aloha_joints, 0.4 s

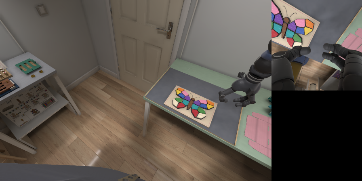R joints 115 41 -126 110 -65 11 -129, 731 -272 146, 0 1 -100, 23 -97 -1, 34, tips 0 -29 158, 15 28 160, -15 28 161. Torso joints 684. Camera 128 27 718, 60 29 -75, 43 -90 -1
[1.999, 0.723, -2.207, 1.912, -1.138, 0.184, -2.245, 0.22, 0.000, -0.029, 0.158, 0.015, 0.028, 0.160, -0.015, 0.028, 0.161, 0.684]

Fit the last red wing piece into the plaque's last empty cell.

[2.003, 0.732, -2.213, 1.901, -1.145, 0.186, -2.266, 0.22, 0.000, -0.029, 0.158, 0.015, 0.027, 0.160, -0.015, 0.028, 0.161, 0.684]
